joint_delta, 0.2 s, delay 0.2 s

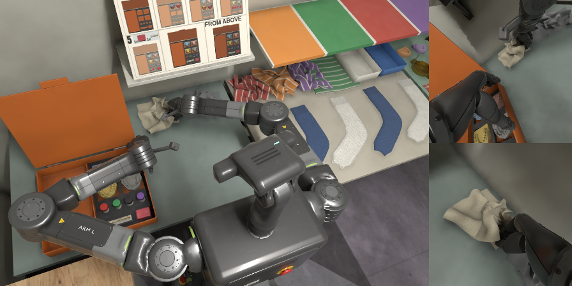R joints 85 5 -97 61 -125 55 -123, 638 38 817, 0 0 -100, 98 21 0, 0, tips 14 44 124, 22 48 125, 4 47 126, -12 47 122, -28 49 109. L joints 106 58 -108 130 53 -71 81, 439 201 912, 0 0 -100, -100 0 0, 96, tips 15 12 123, 21 -104 125, 4 -106 125, -12 -107 122, -28 -103 103. Torso joints 250. Base. Camera -114 215 1901, 46 -23 -86, -34 -94 7

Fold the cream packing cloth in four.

R521520507535511520501500t504527487i498485493m501492495r500500500l500500500 L500500500501500499501500t500500500i500498499m500500499r500500499l500499499 B500500500
